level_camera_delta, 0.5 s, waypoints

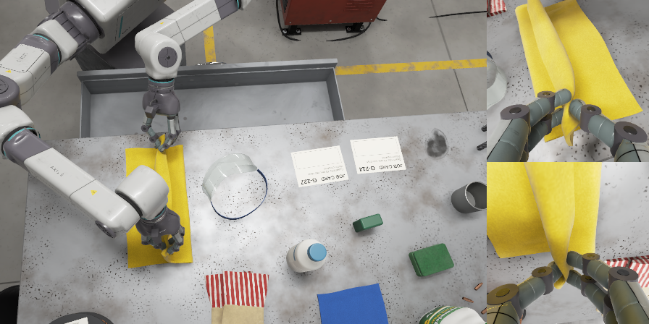R -110 918 100, 11 94 -33, 99 -8 10, 0, tips 0 -13 146, 12 5 147, -12 4 148. L -144 917 358, -5 76 -65, -96 14 24, 0, tips 0 10 146, 12 -4 148, -12 -7 147. Camera 1154, 7 94 32, 100 -8 0

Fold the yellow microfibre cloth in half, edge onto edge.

R481549498500499500500t500514494i500490495m500487493 L481549499500500500500t500487494i500512494m500511495
